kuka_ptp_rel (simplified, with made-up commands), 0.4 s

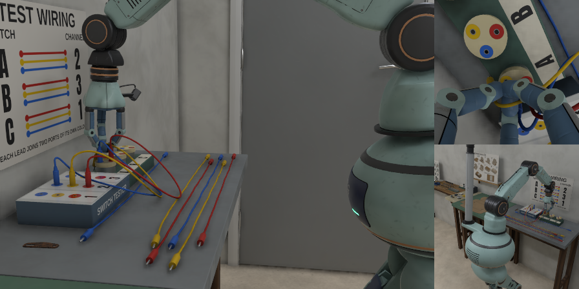R joints 5 46 74 2 49 -125, 609 -50 84, 6 0 -100, -49 87 -3, 0, tips 0 -11 146, 7 -3 145, -1 4 143. Torso joints 278. Base. Camera 224 885 308, 13 -97 -22, -99 -14 0

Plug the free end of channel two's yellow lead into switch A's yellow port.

PTP_REL {A1 -0.27, A2 0.25, A3 0.06, A4 -0.76, A5 0.02, A6 0.28}
